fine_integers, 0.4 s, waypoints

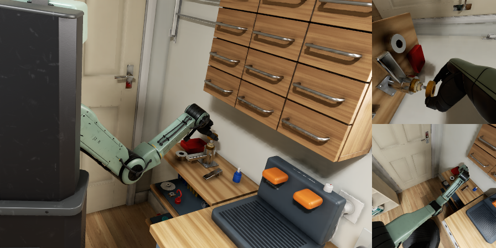R 597 -603 152, 18 -78 -60, 98 22 0, 27, tips 20 24 149, 19 87 150, 8 54 75, -14 52 68. Base. Camera -593 -187 701, 90 -21 -38, -16 -97 16
59686,-60335,15238,14488,18112,-7189,2681,1965,2419,14852,1939,8656,14988,790,5365,7530,-1421,5185,6780,0,0,0

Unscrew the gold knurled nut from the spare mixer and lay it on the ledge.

60493,-59279,16035,14666,18004,-7282,1196,2148,5012,14249,2335,6067,14289,788,5341,7597,-1424,5193,6782,3,0,0
